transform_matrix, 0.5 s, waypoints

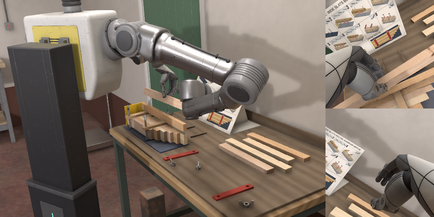R 451 -372 240, 56 -10 -82, 76 -32 56, 40, tips 14 22 134, 25 79 135, 7 79 135, -11 79 131. L 548 -36 215, -30 4 -95, -87 39 29, 12, tips 16 -35 134, 24 -64 135, 7 -64 135, -11 -63 131. Base. Camera -906 -996 716, 79 54 -31, 54 -84 -8
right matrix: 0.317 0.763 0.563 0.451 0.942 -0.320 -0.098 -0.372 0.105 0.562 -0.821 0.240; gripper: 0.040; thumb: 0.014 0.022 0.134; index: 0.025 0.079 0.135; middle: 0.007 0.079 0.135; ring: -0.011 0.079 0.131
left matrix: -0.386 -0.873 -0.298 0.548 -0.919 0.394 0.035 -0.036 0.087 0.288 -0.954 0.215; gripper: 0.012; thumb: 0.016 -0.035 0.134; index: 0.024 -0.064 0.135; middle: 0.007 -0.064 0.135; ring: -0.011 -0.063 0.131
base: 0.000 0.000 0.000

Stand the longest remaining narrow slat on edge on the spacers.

right matrix: 0.436 0.881 0.182 0.466 0.893 -0.448 0.031 -0.482 0.110 0.149 -0.983 0.132; thumb: 0.014 0.023 0.134
left matrix: -0.474 -0.880 -0.042 0.532 -0.875 0.476 -0.089 0.031 0.098 -0.005 -0.995 0.190; gripper: 0.000; thumb: 0.017 -0.059 0.125; index: 0.023 -0.049 0.129; middle: 0.006 -0.057 0.132; ring: -0.011 -0.060 0.130
